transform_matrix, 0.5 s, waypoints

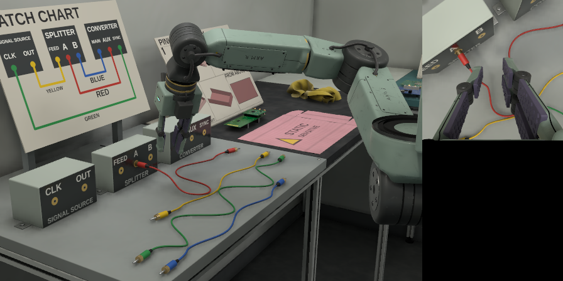R 732 -203 99, 29 -25 -92, -71 -70 -4, 28. Camera 233 886 489, 33 -89 -31, -94 -35 0
matrix: 0.638 -0.712 0.294 0.732 -0.668 -0.701 -0.249 -0.203 0.384 -0.038 -0.923 0.099; gripper: 0.028

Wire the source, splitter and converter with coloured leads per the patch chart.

matrix: 0.171 -0.975 0.141 0.691 -0.868 -0.217 -0.447 -0.295 0.466 -0.046 -0.883 0.100
